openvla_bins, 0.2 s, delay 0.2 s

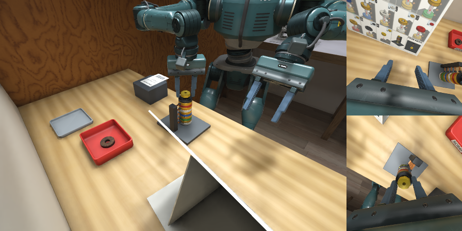R 41 -76 584, 3 79 61, -100 4 -1, 39. L 213 -10 423, -39 90 20, -69 -43 58, 60. Base. Camera 443, -3 -79 -62

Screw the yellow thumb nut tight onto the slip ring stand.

128 128 128 128 128 128 0 128 128 128 128 128 128 138 128 128 128
